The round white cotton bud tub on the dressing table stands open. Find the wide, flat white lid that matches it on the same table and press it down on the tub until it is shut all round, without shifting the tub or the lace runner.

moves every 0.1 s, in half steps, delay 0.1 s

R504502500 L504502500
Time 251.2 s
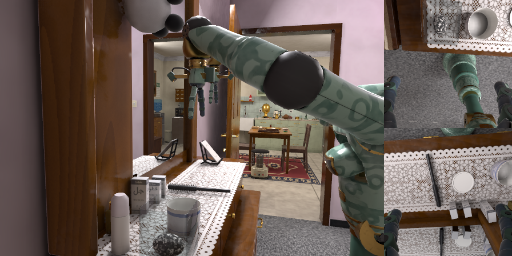C506 R518500476500600500471500404083t500451596i500549597e574484489 L502507394500600500529500596083t500550596i500451597e537492350

Rt500498499i500502499
Rt500491495i500509495
Rt500483489i500517489 L502500500
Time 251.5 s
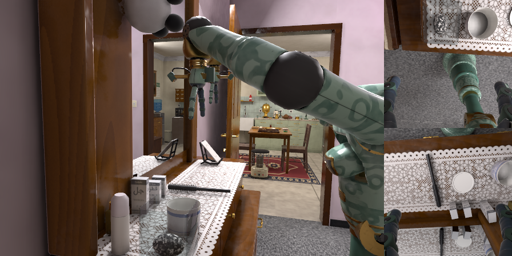C506 R518500476500600500471500404083t500449596i500550596e574484490 L502507394500600500529500596083t500550596i500451597e537492349

Rt500481485i500520485
Rt500485488i500516487
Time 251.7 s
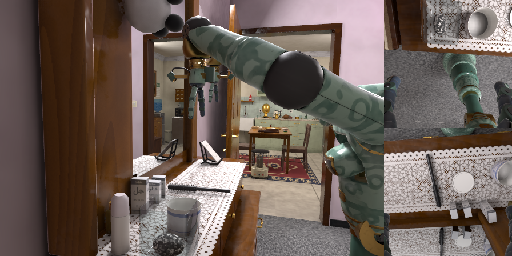C506 R518500476500600500471500404083t500438589i500560591e574484490 L502507394500600500529500596083t500550596i500451597e537492350

hold
hold
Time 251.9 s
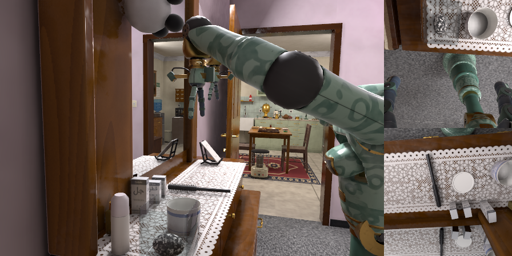C506 R518500476500600500471500404083t500430582i500568584e574484490 L502507394500600500529500596083t500550596i500451597e537492350

Ri500504496
Ri500502498
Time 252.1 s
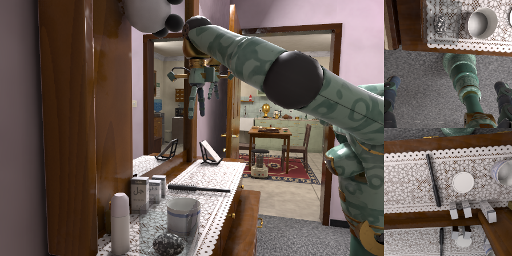C506 R518500476500600500471500404083t500428580i500570582e574484490 L502506394500600500529500596083t500550596i500451597e537492350

R500512498500496502500t500505504i500495504
R494528495500488502500t500505504i500495504e500504502
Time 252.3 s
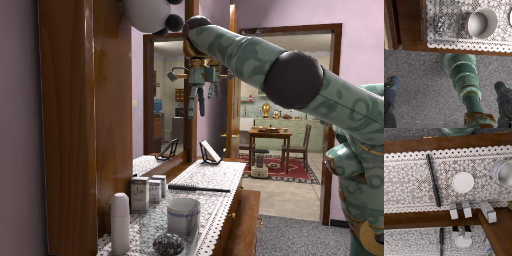C506 R518500476500600500471500404083t500427579i500572581e574484490 L502506394500600500529500596083t500550596i500451597e537492350

R487548491500480502500t500505504i500495504e500506504
R481566490500476504500t500504504i500497502e494512504
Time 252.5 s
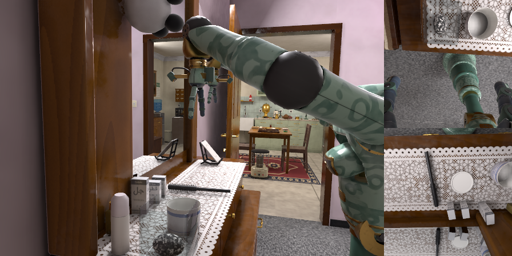C506 R517504476500600500477500403083t500432583i500567585e574484490 L502507394500600500529500596083t500550596i500451597e537492350

R477580488498472504500t500504503i500494504e491526507
R475586486498472504500t500511508i500480511
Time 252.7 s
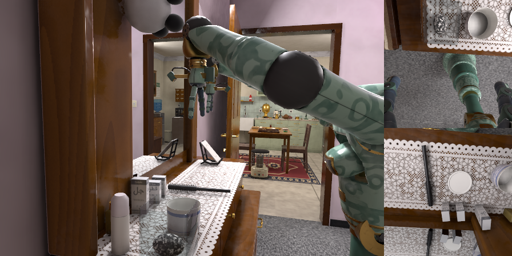C506 R514512474498600500487500401083t500434585i500565586e574486491 L502507394500600500529500596083t500550596i500451597e537492350

R475590486500472504500t500502502i500493505
R475592484500472504500t500498499i500505497
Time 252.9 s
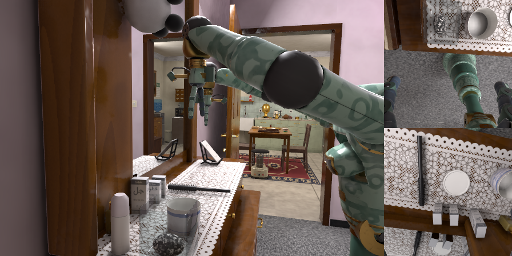C506 R511521473497600499497499400083t500439589i500556593e572490491 L502507394500600500529500596083t500550596i500451597e537492350

R475592486498472504500
R477592488499472506500
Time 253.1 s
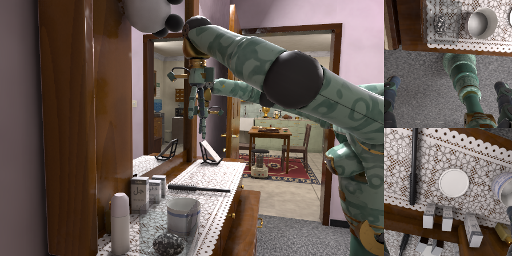C506 R508531471496600499508499400083t500437588i500559591e570495491 L502507394500600500529500596083t500550596i500451597e537492350

R479594488501470506500
R481594488500470504500
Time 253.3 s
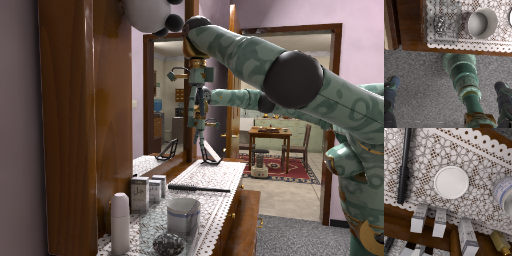C506 R505542470494600498519499402083t500435587i500564588e569500491 L502507394500600500529500596083t500550596i500451597e537492350

R483594491500472504500
R485594493500472504500
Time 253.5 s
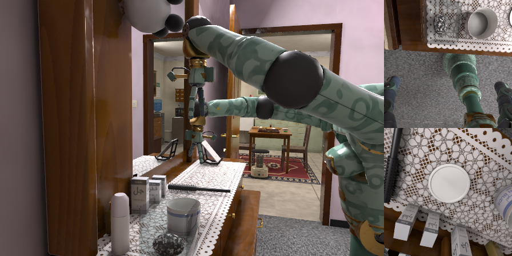C506 R503552469493600497530499405083t500435587i500564588e567505490 L502506394500600500529500596083t500550596i500451597e537492350

R490586495500476504500
R496572494498480504500
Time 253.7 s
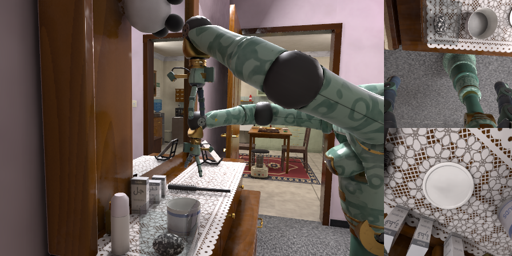C506 R501562468492600496540500408083t500435587i500564588e565511488 L502507394500600500529500596083t500550596i500451597e537492350

R498554496498486502500
R500536500
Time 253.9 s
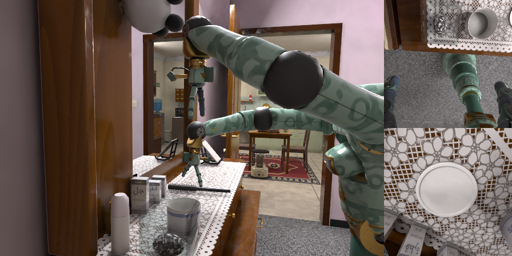C506 R500569467491599495546500411083t500435587i500564588e564515487 L502507394500600500529500596083t500550596i500451597e537492350

R502520500
hold
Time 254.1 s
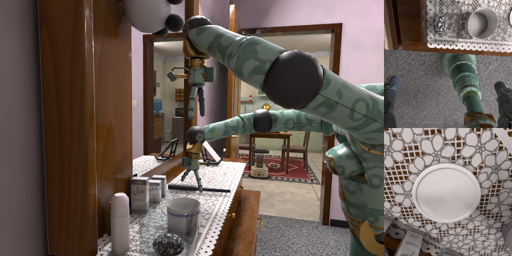C506 R500572468491599495547499412083t500435587i500564588e564518486 L502506394500600500529500596083t500550596i500451597e537492350

hold
hold
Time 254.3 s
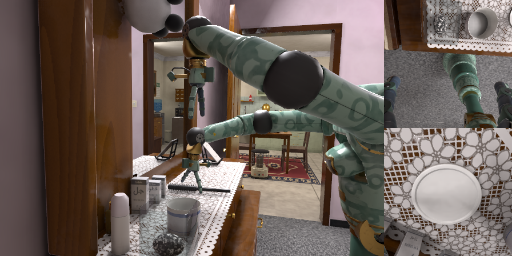C506 R500573467491599495547500412083t500435587i500564588e564518486 L502506394500600500529500596083t500550596i500451597e537492350

hold
hold
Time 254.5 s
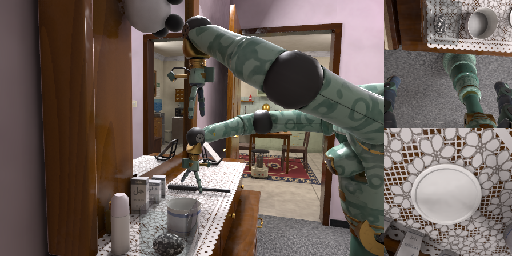C506 R500573467491599495547500412083t500435587i500564588e564518486 L502506394500600500529500596083t500550596i500451597e537492350

R504502500
hold
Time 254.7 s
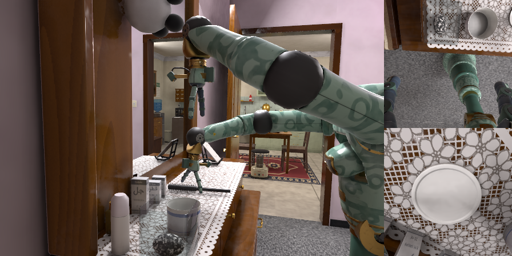C506 R500573467491599495547500412083t500435587i500564588e564518486 L502507394500600500529500596083t500550596i500451597e537492350

hold
R502502500
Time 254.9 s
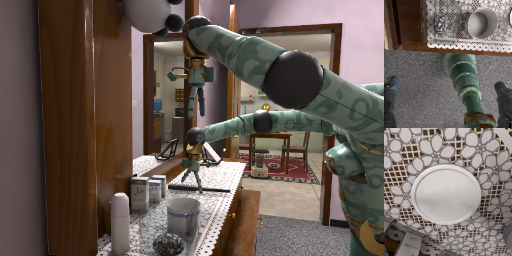C506 R500573467491599495547500412083t500435587i500564588e564518486 L502506394500600500529500596083t500550596i500451597e537492350

R494512497
R485524493
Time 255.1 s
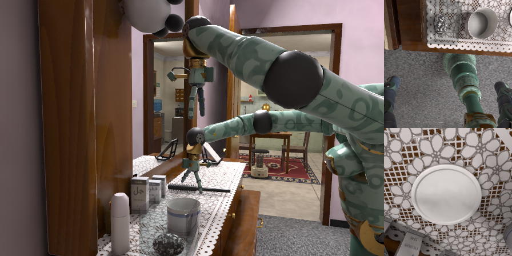C506 R500573467491599495547500412083t500435587i500564588e564518486 L502506394500600500529500596083t500550596i500451597e537492350

R485536493
R490544495
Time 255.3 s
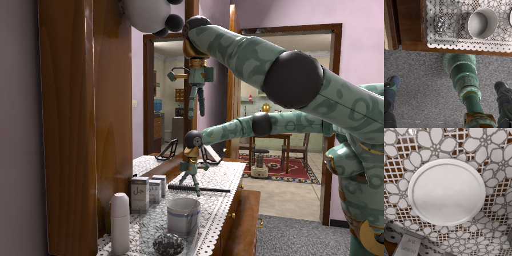C506 R498576467491599495547499412083t500435587i500564588e562520483 L502507394500600500529500596083t500550596i500451597e537492350

R494542497
R500534498t500503502i500497502
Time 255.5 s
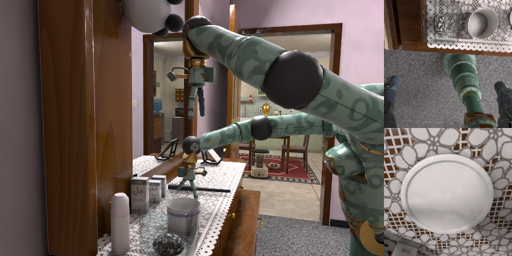C506 R497581466491599495547499412083t500435587i500564588e561523480 L502507394500600500529500596083t500550596i500451597e537492350

R502524500t500502501i500496502
R502514502t500503502i500497502
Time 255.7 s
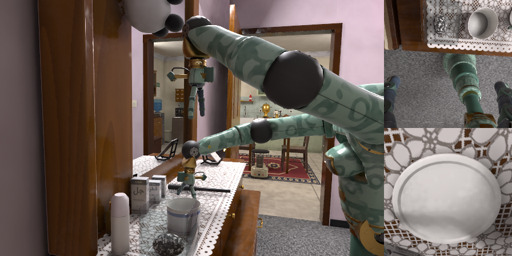C506 R496585466491599495547499412083t500437588i500563588e561525478 L502507394500600500529500596083t500550596i500451597e537492350

Rt500504503i500495503
R504502500t500501501i500500501
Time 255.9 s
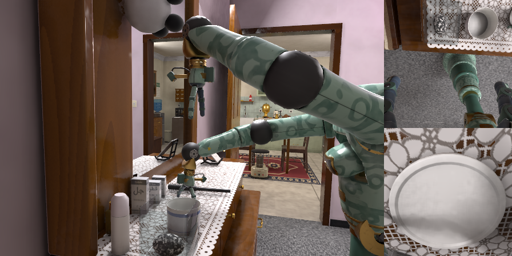C506 R496586466491599495547500412083t500438589i500561590e561526477 L502506394500600500529500596083t500550596i500451597e537492350

Rt500505503i500495503
Rt500506503i500495503
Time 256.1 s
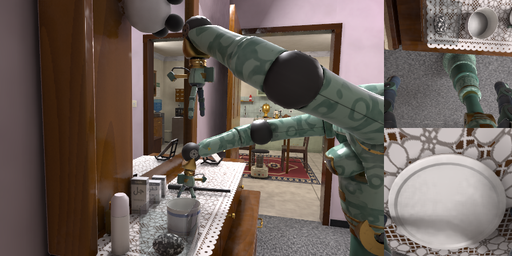C506 R496586466491599495547500412083t500440590i500560591e561526477 L502506394500600500529500596083t500550596i500451597e537492350

Rt500505503i500493504
Rt500504503i500495503
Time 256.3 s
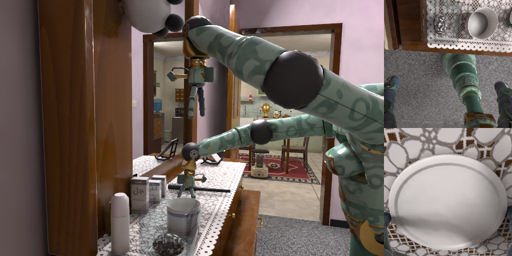C506 R496586466491599495547500412083t500444592i500557592e561526477 L502507394500600500529500596083t500550596i500451597e537492350

Rt500502501
Rt500506503i500489504
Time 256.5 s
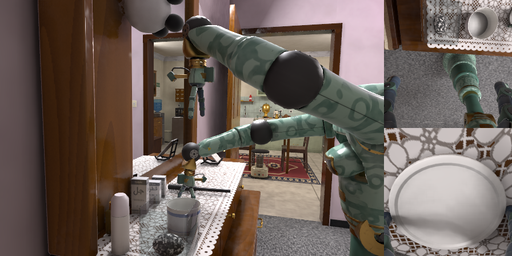C506 R496586466491599495547500412083t500444593i500556593e561526477 L502506394500600500529500596083t500550596i500451597e537492350

Rt500511504i500482506
hold
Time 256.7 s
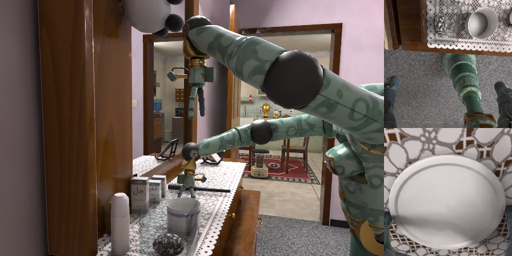C506 R496586466491599495547500412083t500444593i500555593e561526477 L502507394500600500529500596083t500550596i500451597e537492350

Rt500513505i500482506
hold
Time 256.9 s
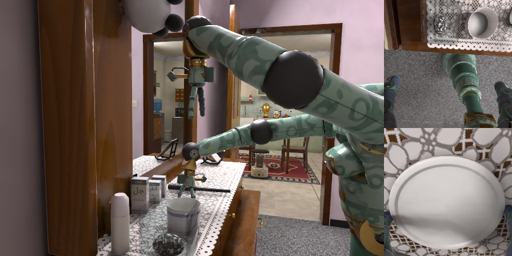C506 R496585466491599495547500412083t500445593i500554594e561526477 L502506394500600500529500596083t500550596i500451597e537492350

hold
Ri500480506
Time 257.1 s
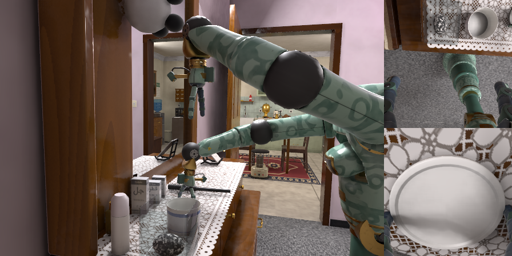C506 R496585466491599495547500412083t500445593i500554594e561526477 L502506394500600500529500596083t500550596i500451597e537492350

hold
hold
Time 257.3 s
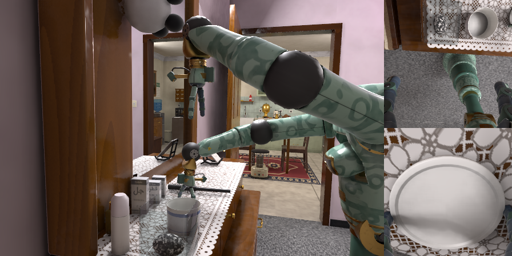C506 R496585466491599495547500412083t500445593i500554594e561526477 L502506394500600500529500596083t500550596i500451597e537492350

hold
hold
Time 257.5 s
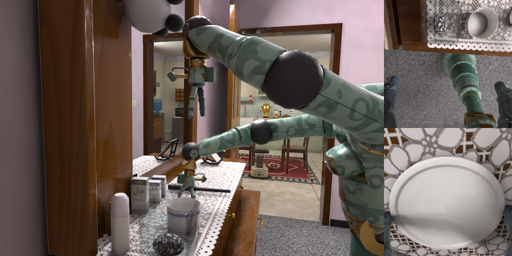C506 R496585466491599495547500412083t500445593i500554594e561526477 L502507394500600500529500596083t500550596i500451597e537492350

hold
R502500500
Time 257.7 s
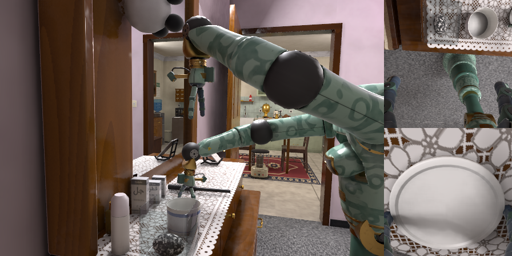C506 R496585466491599495547500412083t500445593i500554594e561526477 L502507394500600500529500596083t500550596i500451597e537492350

R502494500t500511505i500483506
R502480500t500510504i500485505
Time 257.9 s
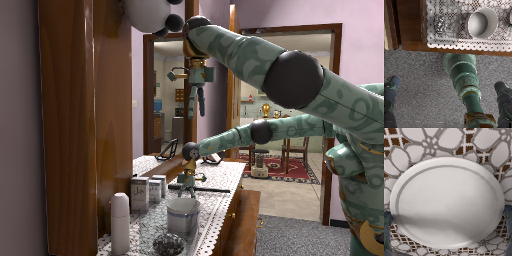C506 R496585466491599495547500412083t500445593i500554594e561526477 L502507394500600500529500596083t500550596i500451597e537492350

R504466500t500509504i500486505
R504450498
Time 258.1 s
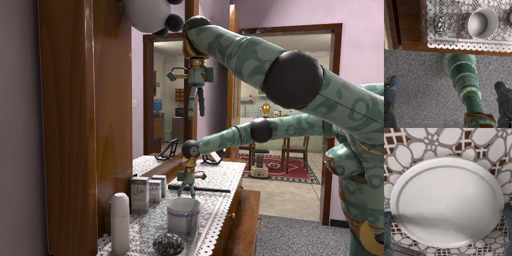C506 R496582466491599495547500412083t500445593i500554594e561525478 L502507394500600500529500596083t500550596i500451597e537492350

R504436496t500508504i500487505
R502430482
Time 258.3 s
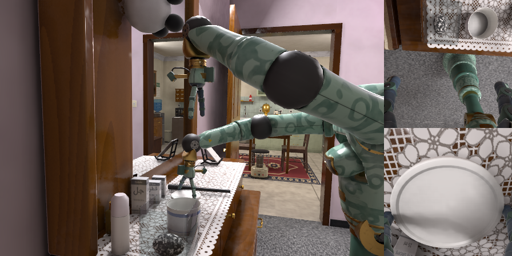C506 R496576466491599495547500412083t500445593i500554594e561522480 L502506394500600500529500596083t500550596i500451597e537492350

R501432464t500508503
R501448442
